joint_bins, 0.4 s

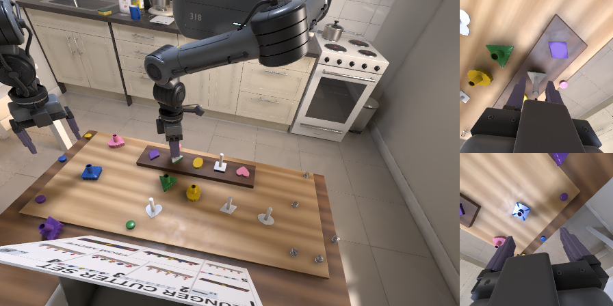R joints 102 61 -120 106 -69 0 84, 441 -370 157, 0 0 -100, 77 -64 0, 94. L joints 87 -9 -116 98 -66 -6 132, 309 -83 85, 1 0 -100, -90 -44 -1, 42. Torso joints 619. Base. Camera 828 133 604, -73 -4 -69, -16 98 11

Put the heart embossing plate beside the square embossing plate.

128 128 128 128 128 128 128 255 134 131 136 134 122 132 133 114 128 128 128 128
